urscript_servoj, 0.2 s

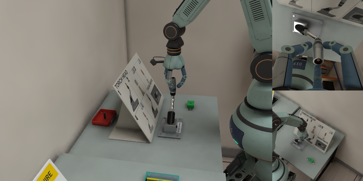R joints 27 7 129 5 37 89, 307 -158 195, 0 0 -100, -49 -87 0, 31, tips 0 -24 147, 20 12 146, -20 11 147. Torso joints 280. Base. Camera 466 945 722, 1 -90 -44, -100 1 -4
servoj([0.4639, 0.1290, 2.2471, 0.0927, 0.6502, 1.5515])
rq_move(200)
set_thumb([0.000, -0.024, 0.147])
set_index([0.020, 0.012, 0.146])
set_middle([-0.020, 0.011, 0.147])
set_torso([0.280])
set_base([0.000, 0.000, 0.0000])

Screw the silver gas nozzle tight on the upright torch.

servoj([0.4663, 0.1291, 2.2470, 0.0926, 0.6486, 1.0781])
set_thumb([0.000, -0.023, 0.146])
set_index([0.020, 0.011, 0.146])
set_base([0.000, 0.000, -0.0002])
